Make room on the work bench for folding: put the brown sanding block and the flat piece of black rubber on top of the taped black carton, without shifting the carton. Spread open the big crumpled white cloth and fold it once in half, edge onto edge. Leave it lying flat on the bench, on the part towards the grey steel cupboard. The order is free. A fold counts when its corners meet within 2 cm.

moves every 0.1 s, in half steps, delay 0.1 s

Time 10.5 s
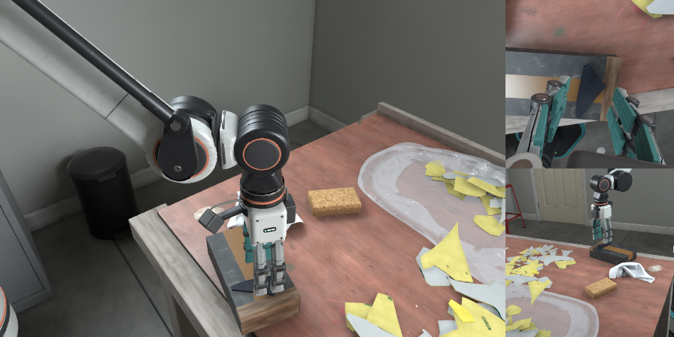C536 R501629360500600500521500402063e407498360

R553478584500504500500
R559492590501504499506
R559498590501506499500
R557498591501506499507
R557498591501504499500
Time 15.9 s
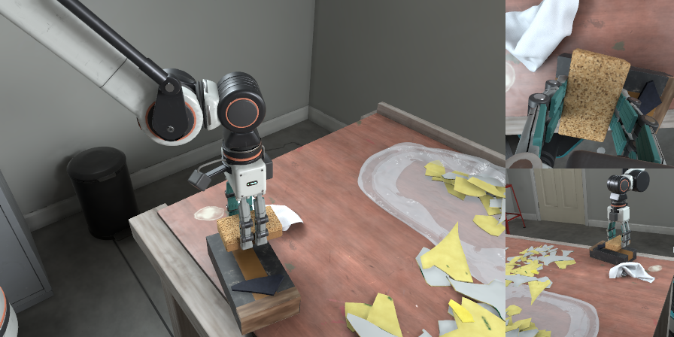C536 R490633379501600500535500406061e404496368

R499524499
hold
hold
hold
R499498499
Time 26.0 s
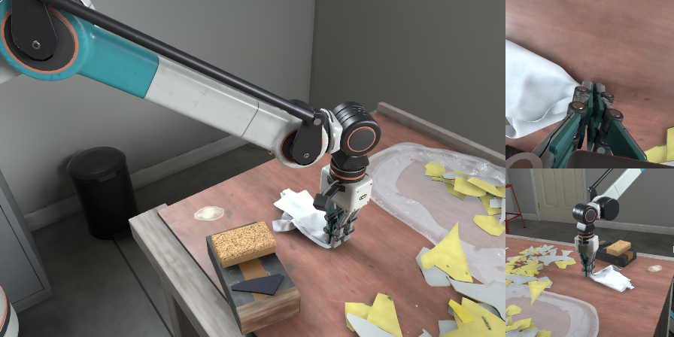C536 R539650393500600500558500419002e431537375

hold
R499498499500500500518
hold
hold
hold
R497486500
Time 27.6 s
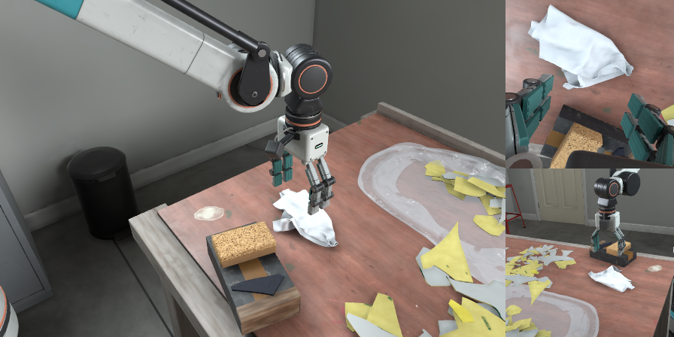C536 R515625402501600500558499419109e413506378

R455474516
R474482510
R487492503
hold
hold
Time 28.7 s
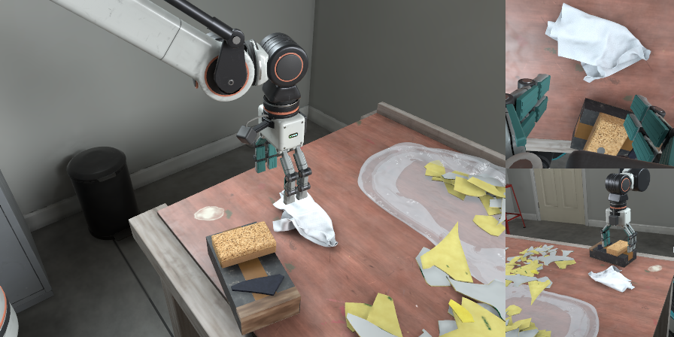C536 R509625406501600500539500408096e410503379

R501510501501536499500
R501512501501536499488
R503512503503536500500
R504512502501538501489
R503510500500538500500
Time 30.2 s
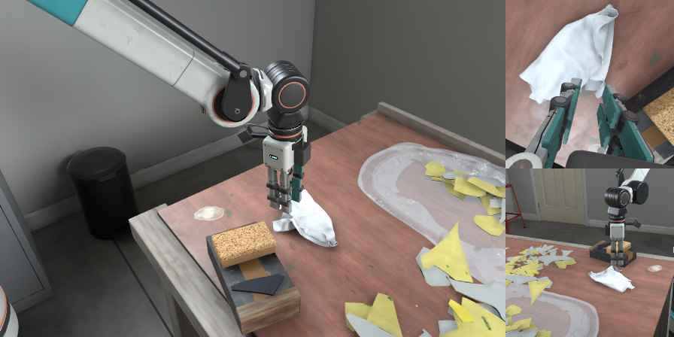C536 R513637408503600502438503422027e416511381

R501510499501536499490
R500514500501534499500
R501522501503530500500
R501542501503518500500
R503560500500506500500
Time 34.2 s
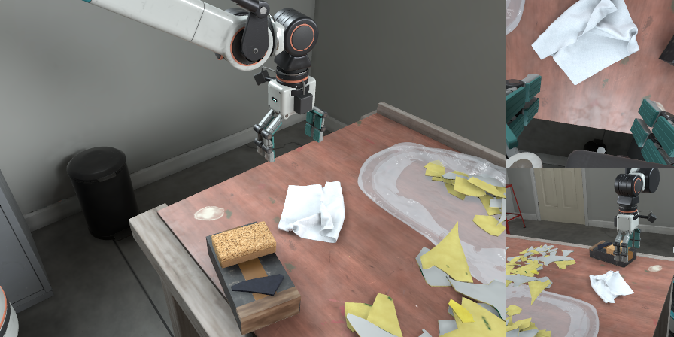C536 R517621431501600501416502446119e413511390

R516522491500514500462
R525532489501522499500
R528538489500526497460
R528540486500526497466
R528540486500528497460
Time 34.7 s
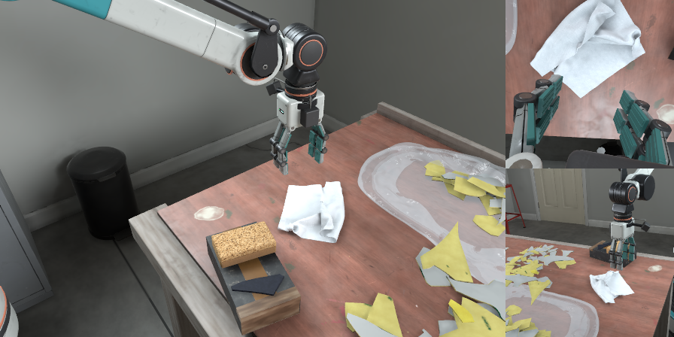C536 R523629429502600501407502462064e419519390

R528540486501528499471
R526544490501524499470
R523550490500522497500
R515554492499516499500
R506554495
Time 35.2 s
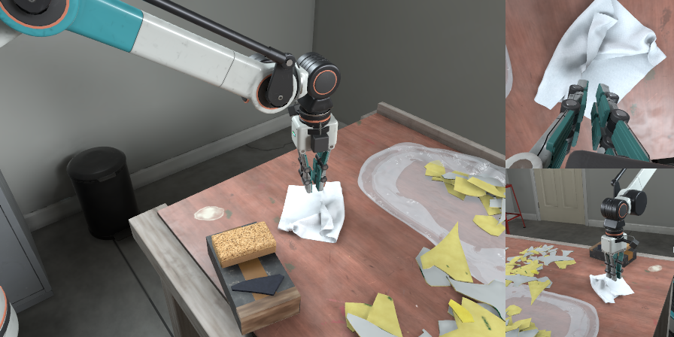C536 R530643426504600500401504485012e425531390

R500548497
R499532499
R500516500500504500514
R505504503501516501500
R511504503500524503528
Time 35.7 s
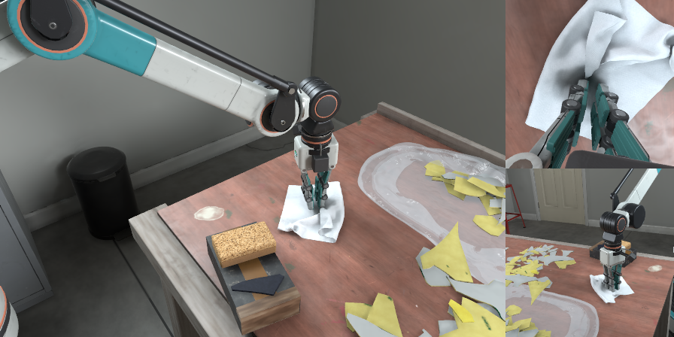C536 R531652426504600500401504489012e428537391

R514504504500526503500
R513504502501524501523
R511504501501526499500
R510504499500526500518
R509504498500526500500
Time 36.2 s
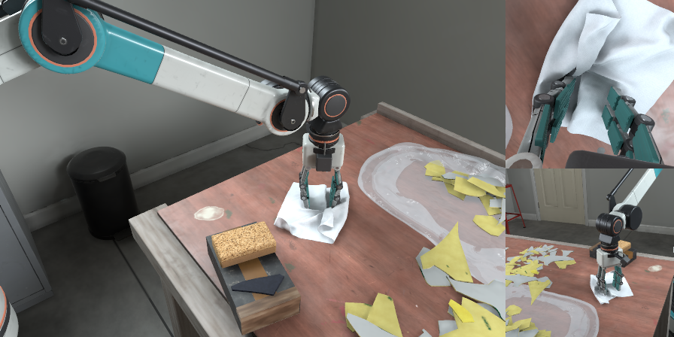C536 R535652426502600499401502514058e430543391

R509504495501526499517
R509506495501526499500
R507508493500526497518
R508510491500526497500
R506510489499526499519
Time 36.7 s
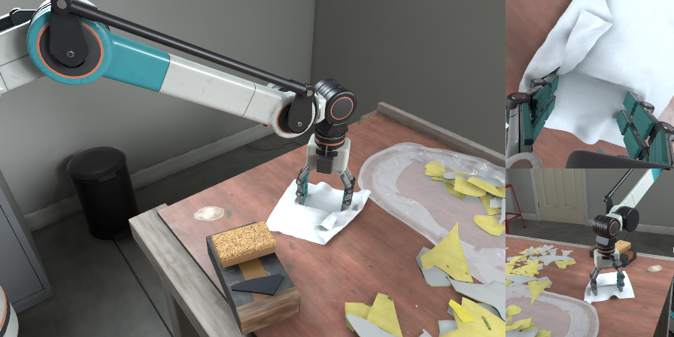C536 R537654425501600499407502537097e431546391

R505512488499526499500
R502510490500520497500
R499504493500510497500
hold
R500502500
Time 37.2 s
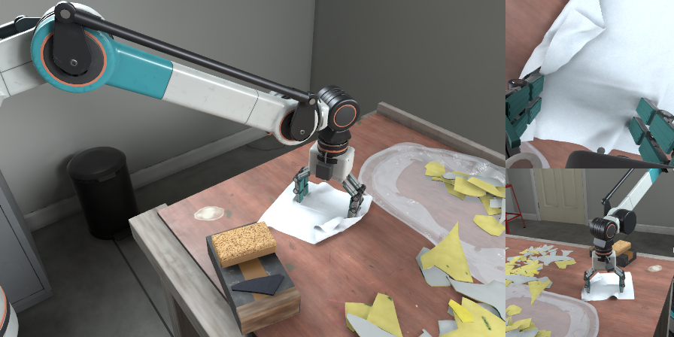C536 R538656423501600499414501552115e432548390

R500502500499500499496
hold
hold
R499478499
R497452500
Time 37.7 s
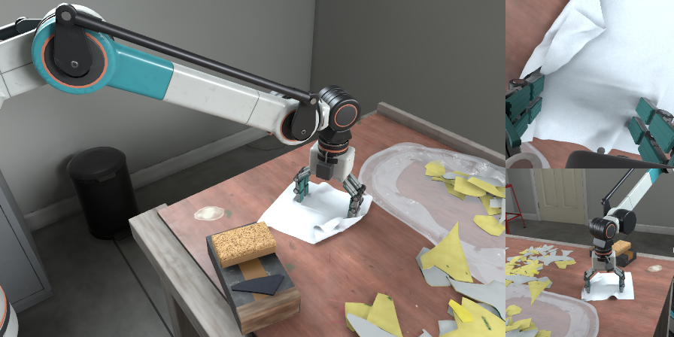C536 R538656423501600499415501552113e431548390

R494424505500496497500
R489406512500492497505
R483402520500488500500
R480406526500482500508
R481412527500480500500
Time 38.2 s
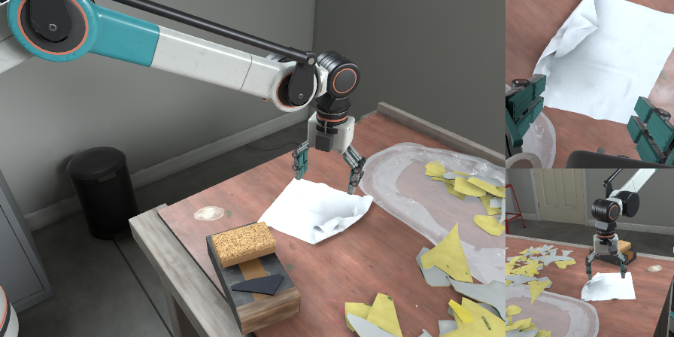C536 R536634427501600499411502545116e426532391

R482420524500482500500
R485438519500486500500
R489456512501492499500
R496476504503496500500
hold
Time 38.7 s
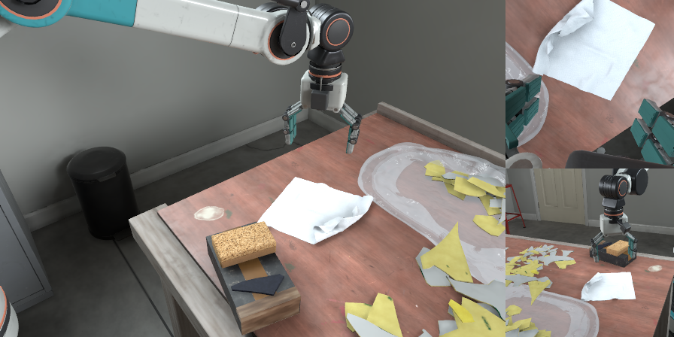C536 R533618432502600500406502533119e421524391

R499498499500500500500
hold
R497498497500502500488
R498508489500510500500
R496520480500518500464
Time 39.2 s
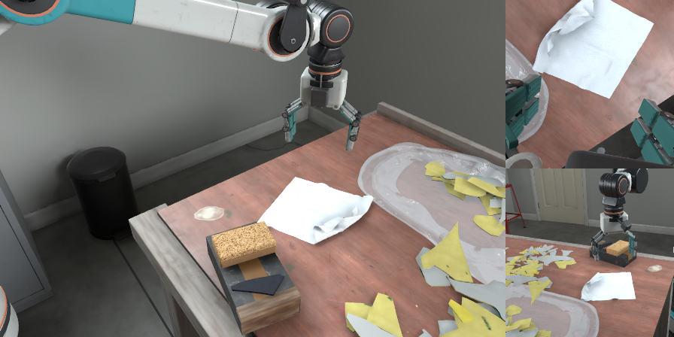C536 R533618432501600500406501534119e422524391

R493532468499526499500
R492538461499534499460
R493540458499536499467
R493542458499536499462
R493544458497538500500
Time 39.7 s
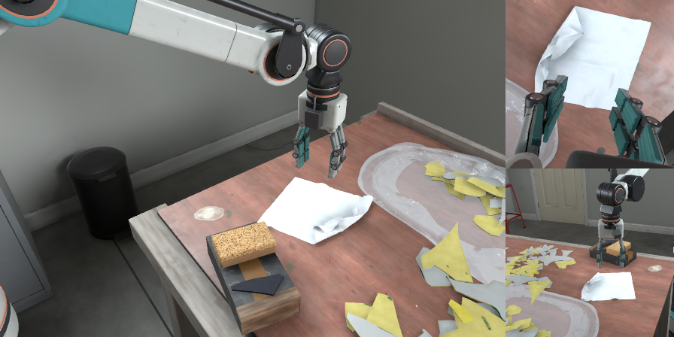C536 R531629423502600498420503560054e423524388

R494542460497538500466
R494544466499536499500
R492548470499532499500
R494558478500520500500
R497564487
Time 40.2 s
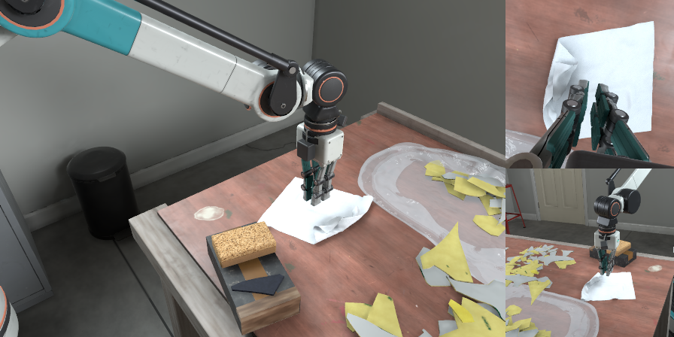C536 R530643414502600496444504582012e426529386

R499552493
R497530497500500500517
R495510494
R494504490501500501534
R492504488
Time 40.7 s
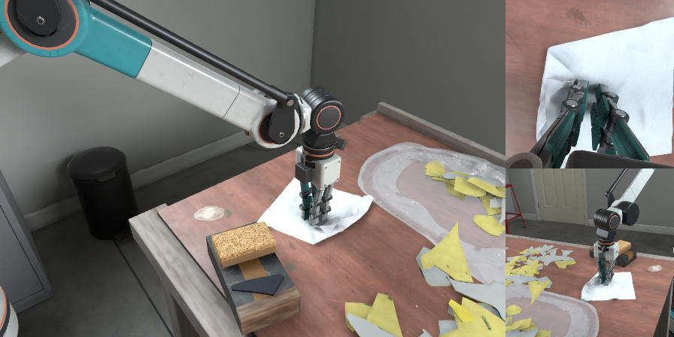C536 R530652412502600497445504583028e428533385

R491504490501498501523
R490504485
R490504485500500500522
R490504485
R491504487500500500522
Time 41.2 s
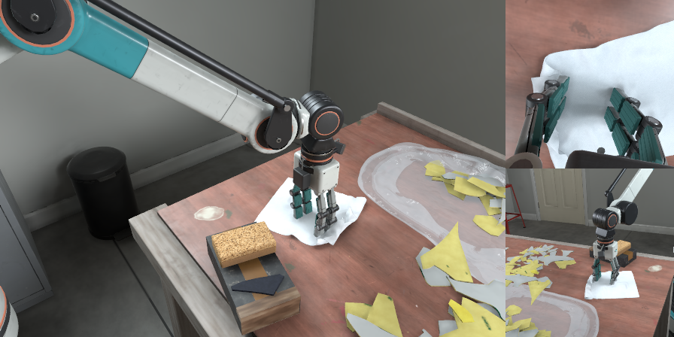C536 R528653409501600498445502583077e427531384

R491506487
R491508487500500500522
R490512485
R491512487
R493506493
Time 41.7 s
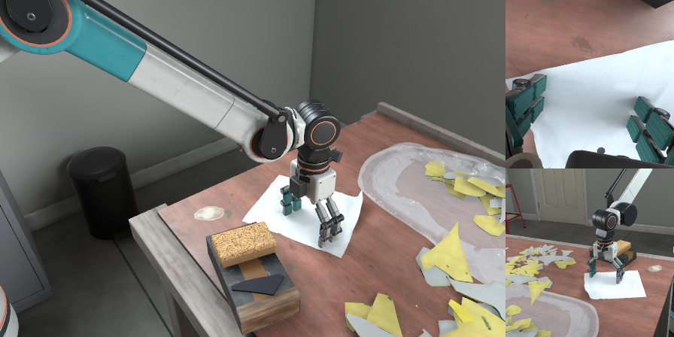C536 R526656405501600499445501583113e428531382

hold
R499502499496498498500
hold
hold
R499502496
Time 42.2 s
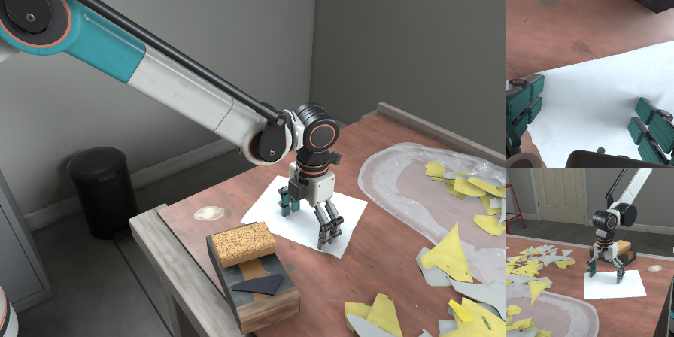C536 R525656405500600499445501583114e428531382

R499492496
R497470497497500497497
R498446504499498499500
R502426514499494499500
R507426526499486499503
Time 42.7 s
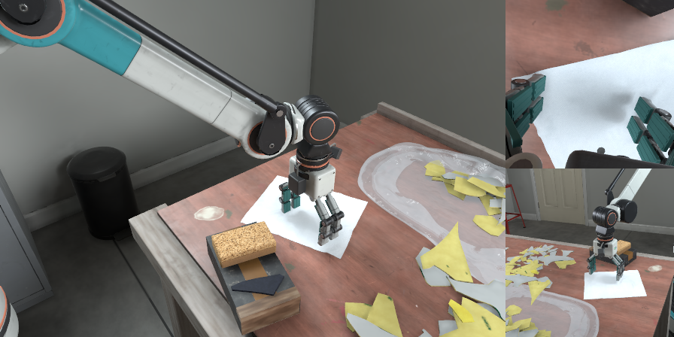C536 R525649405501600498444502583111e425525382

R509434537500476500500
R511442546500470500505
R513444550500468500500
R512442553501466501500
R512442553503466500500
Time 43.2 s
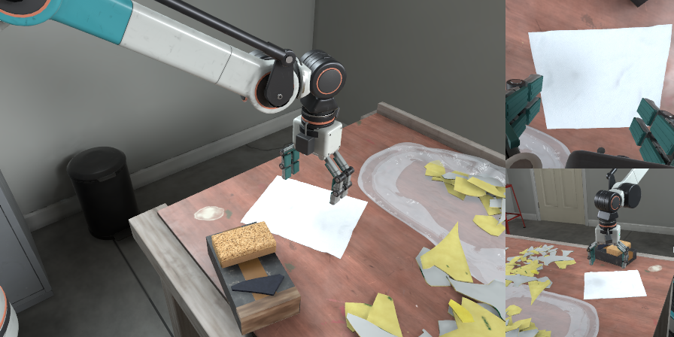C536 R529632418501600498425502566116e422523387

R513446550501468499503
R510450547501472499500
R509458537501478499500
R505470527501484499500
R502480514500490500500
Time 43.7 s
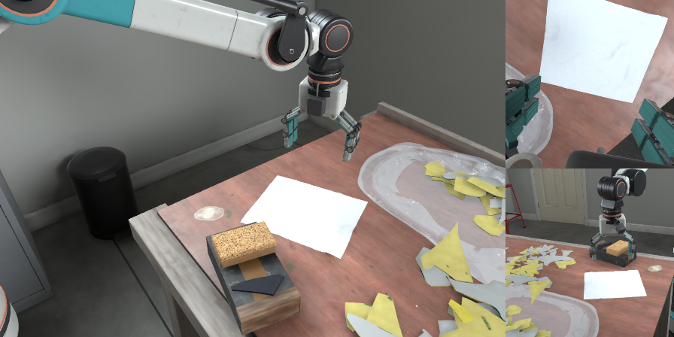C536 R532619430501600499410501544119e422524391

R501490504
hold
R497498497501500499500
R496496498
hold
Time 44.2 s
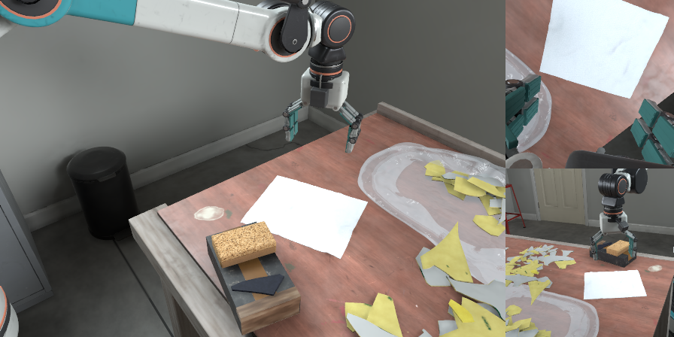C536 R533618432501600499409501541119e421524391

R489502499500500500484
R466516498500502500500
R441530497500504500460
R421542498500506500468
R408550499500506500460
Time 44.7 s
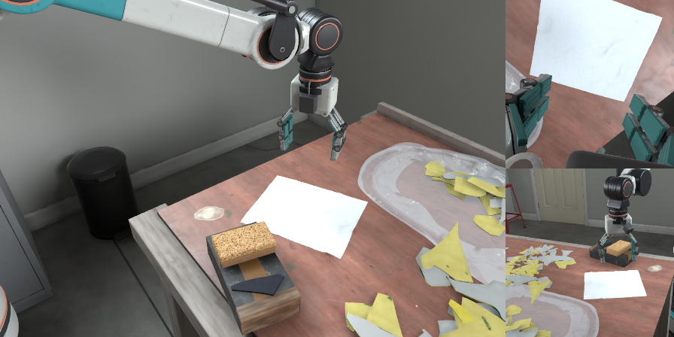C536 R524623431501600499410502543082e417516391

R404552500500506500469
R411554499500506500465
R429560499500504500500
R451562499499504501500
R477554499499502501500
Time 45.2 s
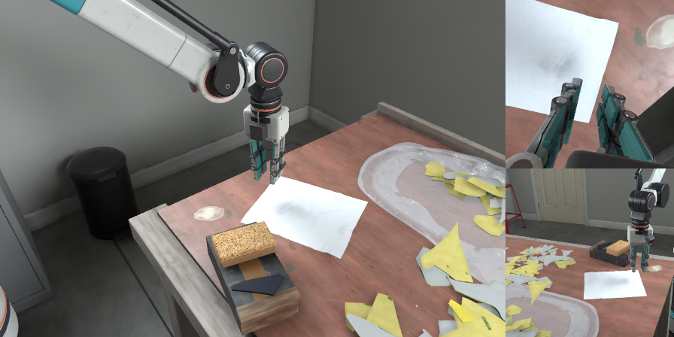C536 R501640432503600499412503547028e412511393

R494538500
R499514499
R499500499
hold
hold
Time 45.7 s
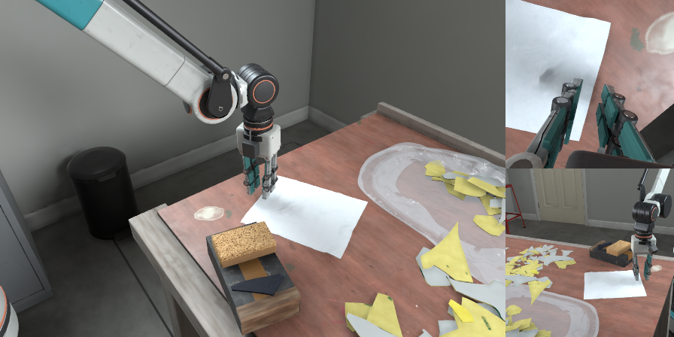C536 R500647432502600499412503548028e414514394

R497510500
R497524500
R497524500
R499516499500500500492
R500506497
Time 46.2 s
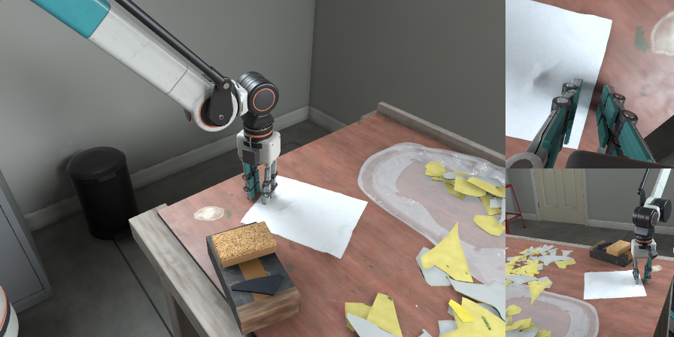C536 R500652432502600499412503548027e415517395

R503502495500500500473
R507502493
R512502492
hold
hold
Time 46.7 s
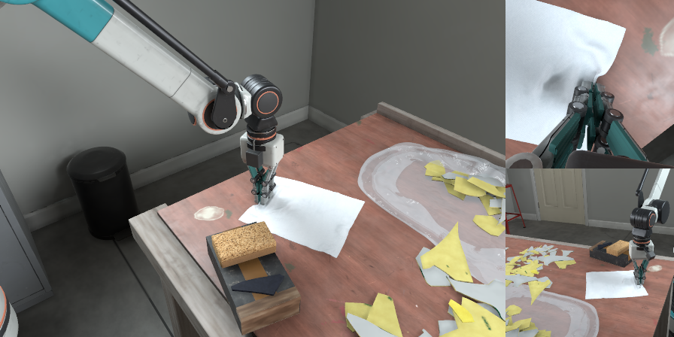C536 R502653431502600499412502548002e417519395

hold
R513480491501500501500
R528456483
R535440477503500503500
R541434474
R551438470
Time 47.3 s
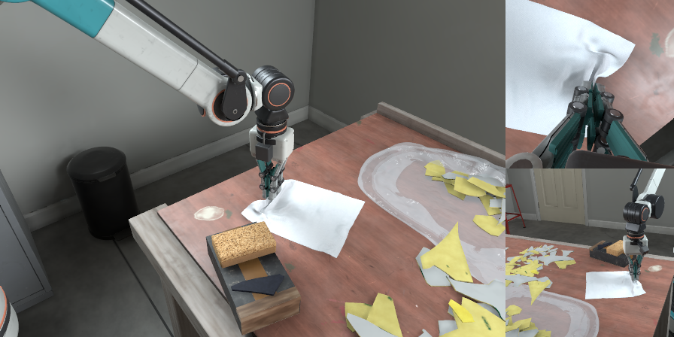C536 R509643427500600500412500547002e417516391

R557448468
R563460463
R567474461
R569496460
R567516461
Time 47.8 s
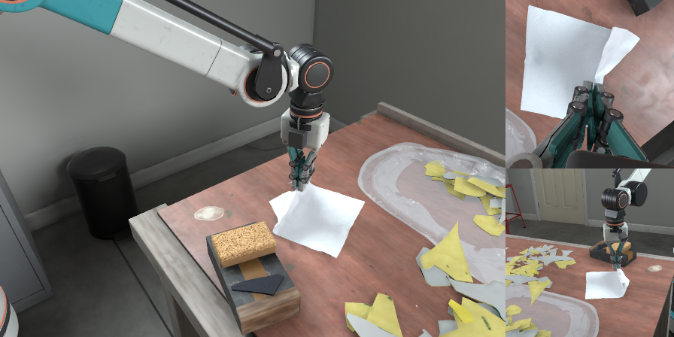C536 R526633417500600500412500548002e423523385

R564532464
R559542467
R553552469
R543556476
R529550482
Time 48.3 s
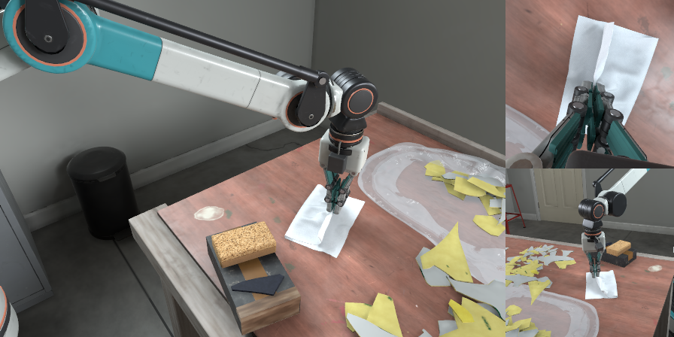C536 R543645408500600500412500548002e433544382

R518538487
R507518493
hold
hold
R499496499
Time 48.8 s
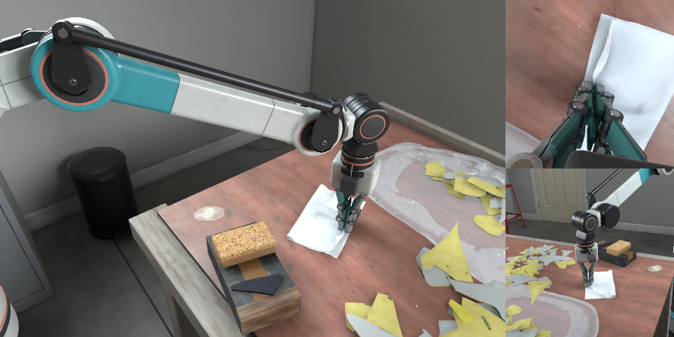C536 R547652406500600500412500547002e435551381

hold
R499496499501500501516
hold
hold
hold
